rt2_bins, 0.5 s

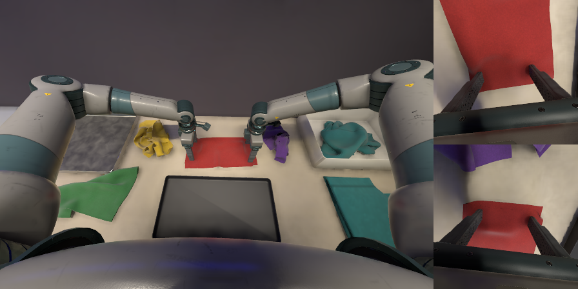R 553 -150 14, 0 0 -100, -100 -3 0, 100. L 554 136 14, 0 0 -100, -100 3 0, 100. Base. Camera 127 2 685, 57 2 -82, 3 -100 0

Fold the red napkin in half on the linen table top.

0 129 128 152 128 128 128 56 129 127 153 128 128 128 56 128 128 128
